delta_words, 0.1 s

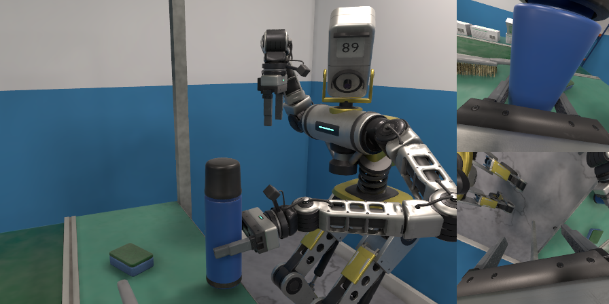R 127 154 1016, 0 100 0, -36 0 -93, 110. L -30 363 687, -95 18 -27, -27 0 96, 73. Camera 476, 0 24 97, 100 1 0

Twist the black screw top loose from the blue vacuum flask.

R right 0 cw 23 L right 2 up 22 away 13 ccw 2 close 10
